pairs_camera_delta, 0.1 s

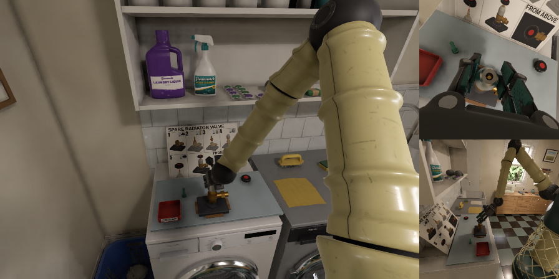R 11 186 889, -17 33 93, 97 -12 22, 41. Camera 760, 0 -87 -49

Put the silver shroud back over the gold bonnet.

position x=+0 y=+1 z=+0 grip=-10
